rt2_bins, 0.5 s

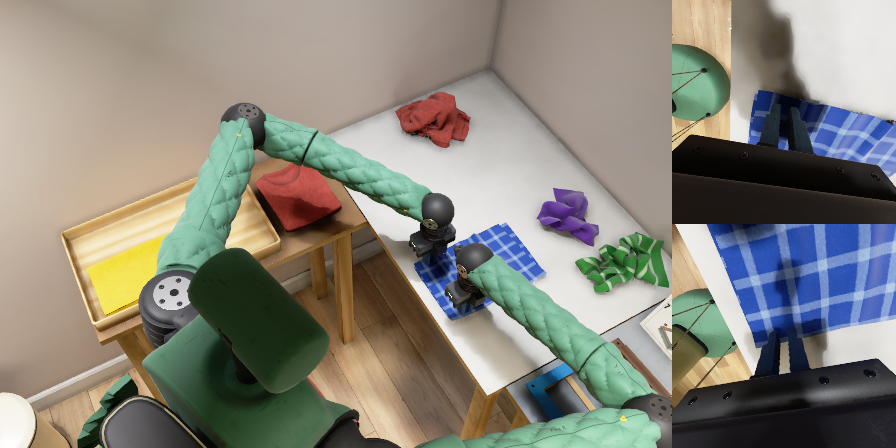R 657 -55 27, -1 0 -100, 94 -34 0, 12. L 712 100 27, 0 0 -100, 94 -34 0, 12. Base. Camera -155 -438 1620, 40 41 -82, 68 -74 -4

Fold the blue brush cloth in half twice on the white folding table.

0 128 128 124 128 128 128 226 128 128 124 128 128 128 228 128 128 128
